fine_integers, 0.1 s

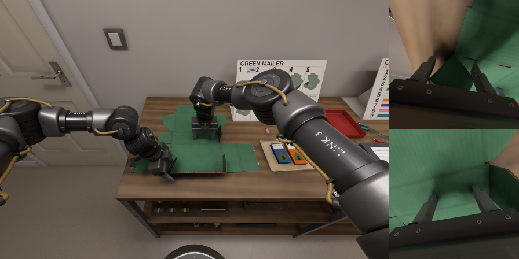R 624 -41 15, 4 0 -100, 1 -100 0, 75. L 447 94 26, 1 -38 -93, 100 2 1, 75. Base. Head 0 49. Camera 125 0 633, 66 0 -75, 0 -100 0
62405,-4148,1496,31404,187,614,7458,44703,9365,2566,19859,20270,-3809,7500,0,0,0,22,8487

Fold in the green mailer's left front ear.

62321,-4047,182,31396,217,573,7466,44926,8874,2453,19875,20322,-3904,3501,-5,0,-3,28,8486
